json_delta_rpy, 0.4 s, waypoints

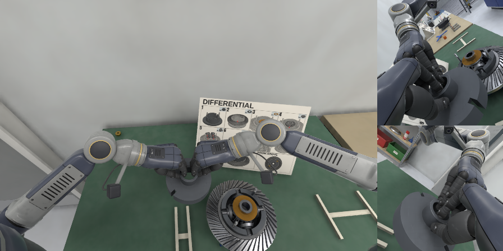R 358 -7 217, -5 36 -93, -14 92 37, 0, tips 16 37 124, 17 53 125, 6 45 63, -10 42 56, -22 42 51. L 351 41 217, 5 -36 -93, -14 92 -37, 0, tips 16 -37 124, 17 -53 125, 7 -44 63, -10 -43 56, -22 -42 51. Base. Camera 114 4 704, 67 4 -74, 5 -100 0

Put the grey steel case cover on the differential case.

{"right": {"position": {"x": -24.2, "y": -77.6, "z": 13.1}, "rotation": {"roll": -0.1, "pitch": 0.1, "yaw": -0.4}, "thumb": {"thumb_x": 4.1, "thumb_y": 36.0, "thumb_z": -19.2}, "index": {"index_x": 7.1, "index_y": -32.1, "index_z": -19.0}, "middle": {"middle_x": 0.0, "middle_y": -0.9, "middle_z": 0.4}, "ring": {"ring_x": -0.2, "ring_y": -0.5, "ring_z": 0.4}, "little": {"little_x": 0.6, "little_y": -0.8, "little_z": 0.4}}, "left": {"position": {"x": -26.1, "y": -80.0, "z": 13.7}, "rotation": {"roll": -0.4, "pitch": -0.3, "yaw": -0.6}, "thumb": {"thumb_x": 3.4, "thumb_y": -34.3, "thumb_z": -18.5}, "index": {"index_x": 6.9, "index_y": 32.5, "index_z": -19.9}, "middle": {"middle_x": 0.0, "middle_y": 0.9, "middle_z": 0.3}, "ring": {"ring_x": -0.1, "ring_y": -0.2, "ring_z": -0.1}, "little": {"little_x": 1.1, "little_y": 1.7, "little_z": 1.6}}, "base": {"forward": 0.1, "left": 0.0, "turn_left": 0.0}}
